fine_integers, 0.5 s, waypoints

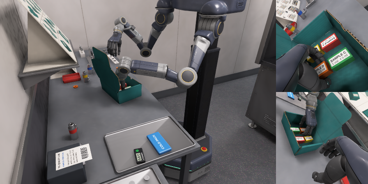R 437 -242 172, 14 15 -98, 65 73 21, 52, tips 15 13 124, 21 80 125, 4 80 125, -13 81 122, -27 83 109. L 527 8 24, 0 0 -100, -14 99 0, 45, tips 15 -17 124, 24 -76 125, 6 -77 125, -10 -41 62, -22 -40 56. Base. Camera 840 926 570, -37 -79 -50, -89 45 -4
43657,-24216,17216,10872,28478,2959,5187,1516,1318,12445,2079,7982,12519,389,8030,12545,-1273,8055,12189,-2748,8283,10940,52748,814,2401,2226,-31329,3,4488,1509,-1684,12435,2354,-7621,12502,593,-7723,12479,-995,-4099,6193,-2197,-3980,5638,0,0,0

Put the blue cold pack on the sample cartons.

43655,-24169,17280,10873,28480,2956,5205,1547,1345,12443,2071,7814,12560,392,8044,12546,-1271,8075,12191,-2745,8290,10940,52301,1037,6401,2222,-31329,1,4634,1476,-1443,12463,2353,-7925,12551,591,-7978,12527,-994,-4103,6550,-2082,-3952,5943,2,-48,-3
